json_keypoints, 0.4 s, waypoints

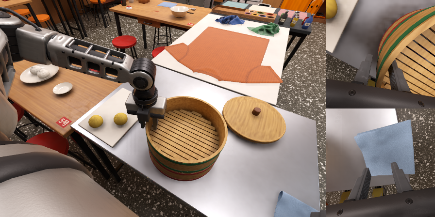R 343 -261 876, 2 17 -99, -6 -98 -17, 40. L 348 247 893, 1 0 -100, 36 -93 1, 32. Base. Head 32 48. Camera 107 41 1326, 57 35 -74, 53 -85 0
{"right": {"points": [341.5, -281.8, 994.4, 345.2, -231.7, 881.3, 341.7, -291.0, 871.0]}, "left": {"points": [346.8, 247.7, 1013.3, 357.1, 223.0, 893.5, 338.4, 271.3, 893.2]}, "base": [0.0, 0.0, 0.000], "head": [0.557, 0.839]}

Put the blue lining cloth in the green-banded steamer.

{"right": {"points": [342.0, -279.8, 994.5, 345.1, -231.4, 880.7, 341.5, -290.8, 871.3]}, "left": {"points": [346.0, 249.6, 1016.2, 356.9, 223.2, 896.8, 337.9, 271.4, 895.6]}, "base": [-0.3, 0.0, 0.000], "head": [0.555, 0.838]}
